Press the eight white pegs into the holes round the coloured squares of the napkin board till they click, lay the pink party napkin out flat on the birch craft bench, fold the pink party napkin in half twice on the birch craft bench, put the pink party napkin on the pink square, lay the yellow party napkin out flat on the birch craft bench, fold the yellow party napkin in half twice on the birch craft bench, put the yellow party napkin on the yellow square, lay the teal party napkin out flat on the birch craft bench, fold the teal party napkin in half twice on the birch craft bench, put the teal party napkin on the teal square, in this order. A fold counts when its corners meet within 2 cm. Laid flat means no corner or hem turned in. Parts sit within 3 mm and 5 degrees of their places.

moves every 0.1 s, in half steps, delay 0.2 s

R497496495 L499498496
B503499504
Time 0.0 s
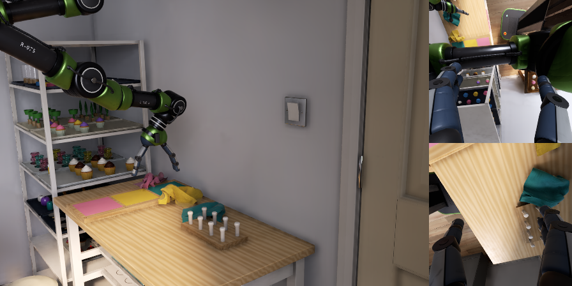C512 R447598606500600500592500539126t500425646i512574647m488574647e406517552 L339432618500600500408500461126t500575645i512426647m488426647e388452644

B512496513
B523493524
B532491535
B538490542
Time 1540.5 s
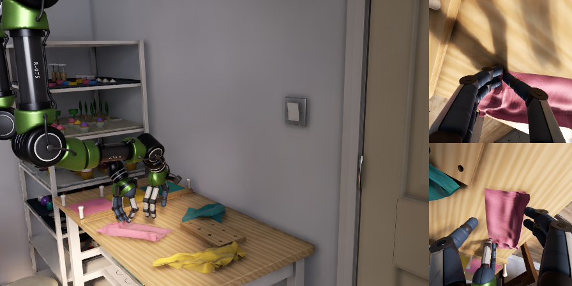C512 R449627589492600504467501406079t500451646i512547647m488548647e390553508 L416646614499600500592501460000t500511646i512496648m488494647e326553599

Lt500490496i500508496m500508497
Li500508496
Lt500490496m500508497
hold
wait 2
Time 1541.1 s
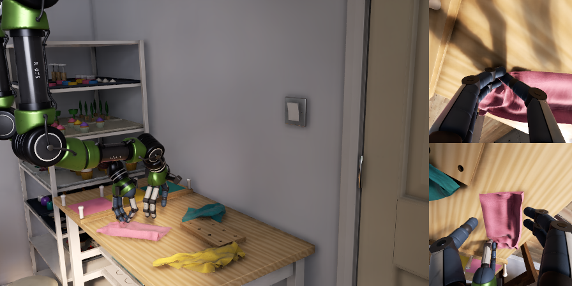C512 R449627589492600504467501406079t500451646i512547647m488548647e390553508 L416646614498600500592502460000t500509645i512501646m488496647e326553599

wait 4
L496494499t500490496i500505498m500508497
L494488499t500489495i500506497m500509496
L494476499t500489495
L494468499i500507497
L493464495
L491462492
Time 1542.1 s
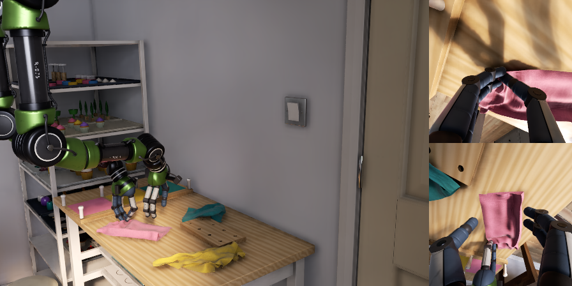C512 R449627589492600504467501406079t500451646i512547647m488548647e390553508 L415644614498600500592502460000t500508645i512501646m488496647e324553599

L490464488
L487466483
L485468481
L484468478500500498500
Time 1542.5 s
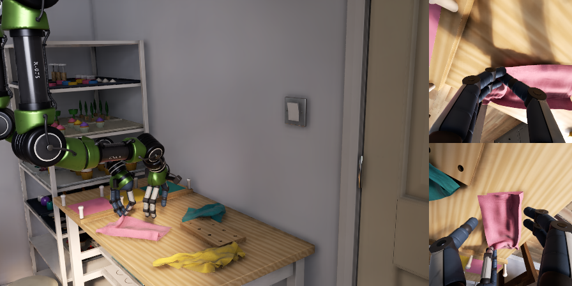C512 R449627589492600504467501406079t500451646i512547647m488548647e390553508 L414638613498600500592502460000t500508645i512501646m488496647e321553598

L484468478
L484470476
L484470476
L484472476
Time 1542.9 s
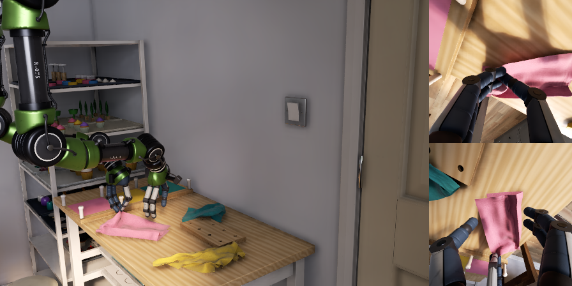C512 R449627589492600504467501406079t500451646i512547647m488548647e390553508 L412633610499600501592501460000t500508645i512501646m488497647e316553597

L485476481
L489480486
hold
L495494495
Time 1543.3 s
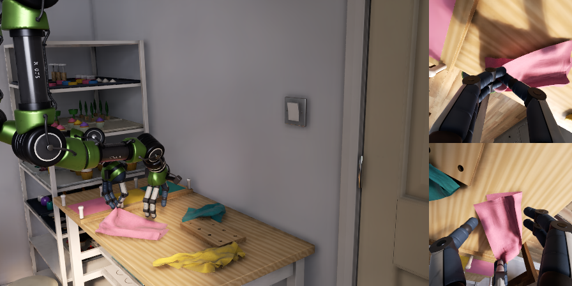C512 R449627589492600504467501406079t500451646i512547647m488548647e390553508 L410628606499600501592501460000t500508645i512501646m488497647e312552597

hold
hold
hold
hold
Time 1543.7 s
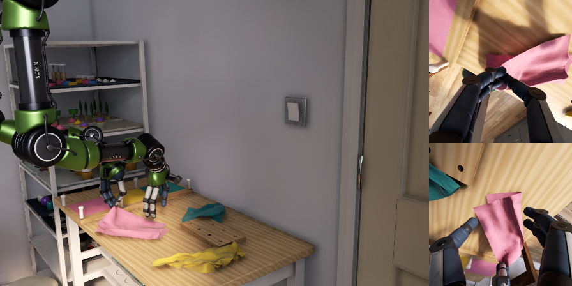C512 R449627589492600504467501406079t500451646i512547647m488548647e390553508 L409627605499600500592501460000t500508645i512501646m488497647e311552597

hold
hold
hold
hold
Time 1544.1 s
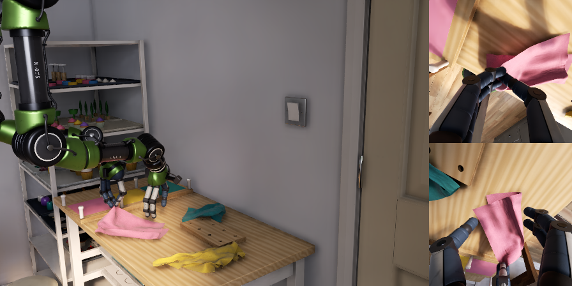C512 R449627589492600504467501406079t500451646i512547647m488548647e390553508 L409627605499600500592501460000t500508645i512501646m488497647e311552597

hold
hold
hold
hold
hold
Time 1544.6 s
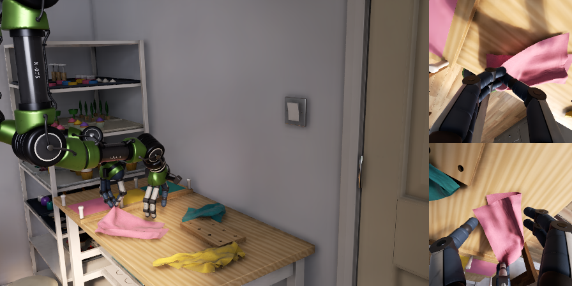C512 R449627589492600504467501406079t500451646i512547647m488548647e390553508 L409627605499600500592501460000t500508645i512501646m488497647e311552597

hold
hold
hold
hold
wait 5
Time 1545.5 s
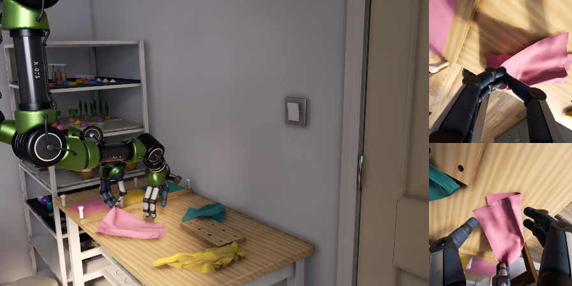C512 R449627589492600504467501406079t500451646i512547647m488548647e390553508 L409627605499600500592501460000t500508645i512501646m488497647e311552597

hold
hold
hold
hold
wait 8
